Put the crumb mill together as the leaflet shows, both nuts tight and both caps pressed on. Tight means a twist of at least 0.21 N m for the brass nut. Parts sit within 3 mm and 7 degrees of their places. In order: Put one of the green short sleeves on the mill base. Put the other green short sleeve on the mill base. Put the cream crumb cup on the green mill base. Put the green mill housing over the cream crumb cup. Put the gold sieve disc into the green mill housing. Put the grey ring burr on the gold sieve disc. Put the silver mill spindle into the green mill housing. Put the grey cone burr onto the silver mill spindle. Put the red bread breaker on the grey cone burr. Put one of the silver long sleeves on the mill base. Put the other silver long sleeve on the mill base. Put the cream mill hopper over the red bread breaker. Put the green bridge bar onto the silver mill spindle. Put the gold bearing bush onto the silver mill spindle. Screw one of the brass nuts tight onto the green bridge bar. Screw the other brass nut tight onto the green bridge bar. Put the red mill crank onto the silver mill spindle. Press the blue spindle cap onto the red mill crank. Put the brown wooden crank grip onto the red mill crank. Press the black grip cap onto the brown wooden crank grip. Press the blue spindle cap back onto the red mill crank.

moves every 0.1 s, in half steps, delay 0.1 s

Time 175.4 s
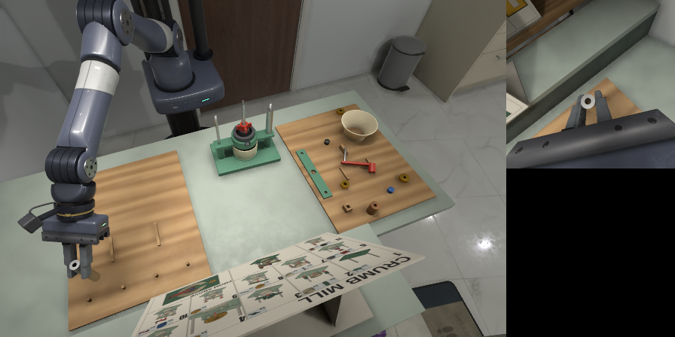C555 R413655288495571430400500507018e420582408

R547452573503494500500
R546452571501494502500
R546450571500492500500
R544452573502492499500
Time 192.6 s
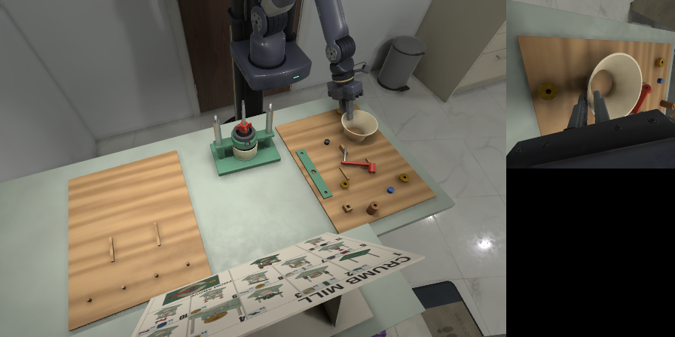C555 R585678424527589463551454428014e542556484

hold
R499500498500500500497
hold
R498498501500500500497
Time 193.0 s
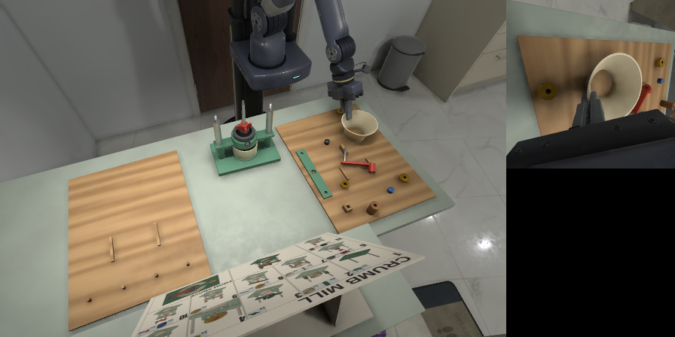C555 R585678424527589463551454428004e542556484

R498498501
hold
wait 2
R498494501500500500504
R499488498
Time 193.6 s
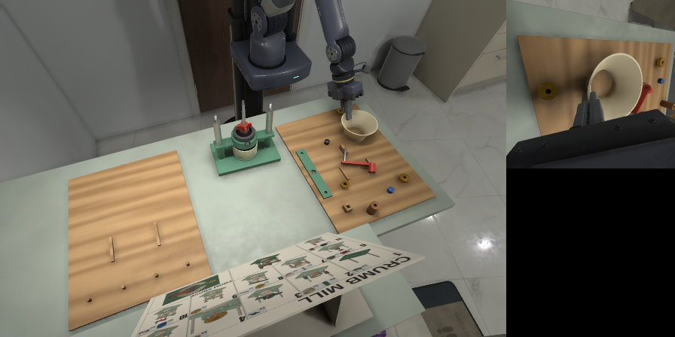C555 R585678424527589463551454428002e542556484

R497474500
R498460501
R498450501
R500446500
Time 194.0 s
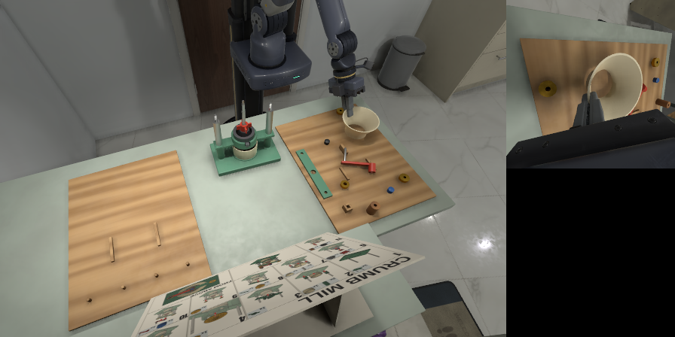C555 R585673424527589463551454427002e539554487

R496444498
R487442498500502500500
R468442491500506500500
R450438485500508500500
